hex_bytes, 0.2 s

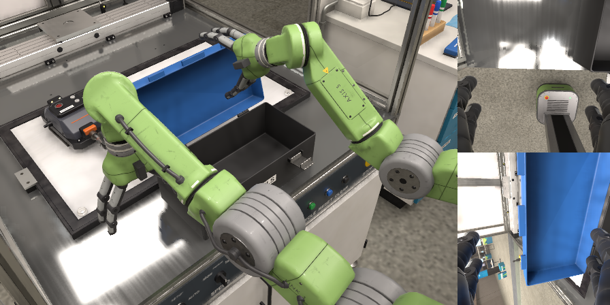R -37 536 874, -62 50 61, 35 87 -35, 126, tips 18 -71 148, 18 74 146, -18 74 147, -18 -74 146. L -200 642 548, 0 100 0, 76 0 65, 126, tips 18 74 147, 18 -74 147, -18 -74 147, -18 74 147. Camera 1798, -3 69 73, 100 4 0

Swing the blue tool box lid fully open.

7DC8E165B8008008000048007E27E8800800800800800800800800800800800800800800800000800800800800800800800800800800800800
